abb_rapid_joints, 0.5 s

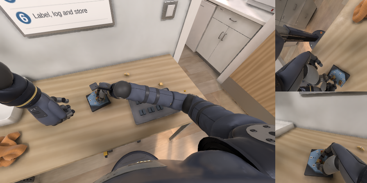R joints 42 18 -65 111 21 -67 85, 478 107 57, -4 58 -81, 100 7 0, 3, tips 14 33 124, 16 58 125, 7 45 63, -10 42 56, -22 42 51. L joints 107 64 -95 139 -76 80 67, 368 187 192, 62 -24 -75, 77 1 64, 14, tips 15 -27 124, 15 -67 126, 7 -43 73, -10 -40 66, -21 -39 60. Torso joints 731. Base. Camera 121 -19 552, 56 -15 -81, -26 -97 0
T_ROB_R: MoveAbsJ [42.2,18.0,-64.9,110.6,21.1,-66.7,84.6], vmax, fine, tool0;
T_ROB_R: g_MoveTo 3.5;
T_ROB_R: Set_thumb [14.4,33.3,124.0];
T_ROB_R: Set_index [15.8,58.4,125.1];
T_ROB_R: Set_middle [6.9,45.2,62.6];
T_ROB_R: Set_ring [-9.9,42.5,55.9];
T_ROB_R: Set_little [-21.9,42.1,50.9];
T_ROB_L: MoveAbsJ [106.9,64.1,-94.9,139.1,-76.2,79.9,66.5], vmax, fine, tool0;
T_ROB_L: g_MoveTo 13.6;
T_ROB_L: Set_thumb [14.7,-26.5,124.4];
T_ROB_L: Set_index [14.9,-67.3,125.5];
T_ROB_L: Set_middle [6.7,-43.1,73.5];
T_ROB_L: Set_ring [-10.0,-40.1,65.8];
T_ROB_L: Set_little [-21.0,-39.1,59.8];
Set_torso [730.8];
Set_base [0.0,0.0,0.0];

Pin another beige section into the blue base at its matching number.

T_ROB_R: MoveAbsJ [41.8,17.7,-64.5,111.0,20.8,-68.5,85.9], vmax, fine, tool0;
T_ROB_R: g_MoveTo 0.0;
T_ROB_R: Set_thumb [15.5,44.3,121.0];
T_ROB_R: Set_index [17.8,48.1,121.7];
T_ROB_R: Set_ring [-10.0,42.7,55.9];
T_ROB_R: Set_little [-21.5,42.1,50.7];
T_ROB_L: g_MoveTo 13.8;
T_ROB_L: Set_thumb [14.8,-26.4,124.5];
T_ROB_L: Set_index [14.7,-67.4,125.5];
T_ROB_L: Set_middle [6.6,-43.2,73.7];
T_ROB_L: Set_ring [-10.1,-40.1,65.9];
T_ROB_L: Set_little [-20.6,-39.1,59.9];
